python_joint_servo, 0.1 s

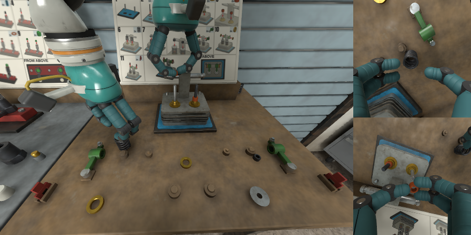R joints 83 47 -67 96 89 -90 -31, 462 -106 148, -2 4 -100, -11 99 4, 4, tips 0 -11 129, 12 10 130, -12 10 130. L joints 75 36 -70 102 74 -89 -61, 406 49 58, 0 0 -100, 76 65 0, 36, tips 0 27 129, 12 -25 131, -12 -26 131. Torso joints 485. Base. Head -17 40. Camera 189 -25 252, 73 -23 -64, -29 -96 0
right.servo_j([1.452, 0.817, -1.168, 1.677, 1.550, -1.572, -0.536])
right.gripper.move(0.004)
right.move_thumb(0.000, -0.011, 0.129)
right.move_index(0.012, 0.010, 0.130)
right.move_middle(-0.012, 0.010, 0.130)
left.servo_j([1.301, 0.630, -1.223, 1.776, 1.296, -1.551, -1.058])
left.gripper.move(0.036)
left.move_thumb(0.000, 0.027, 0.129)
left.move_index(0.012, -0.025, 0.131)
left.move_middle(-0.012, -0.026, 0.131)
torso.move(0.485)
base.move(0.000, 0.000, 0.000)
head.move(-0.298, 0.696)

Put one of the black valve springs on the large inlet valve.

right.servo_j([1.447, 0.816, -1.170, 1.680, 1.545, -1.568, -0.534])
right.gripper.move(0.000)
right.move_thumb(0.000, -0.007, 0.128)
right.move_index(0.012, 0.005, 0.126)
right.move_middle(-0.012, 0.005, 0.127)
left.servo_j([1.298, 0.629, -1.225, 1.774, 1.293, -1.548, -1.060])
head.move(-0.296, 0.696)
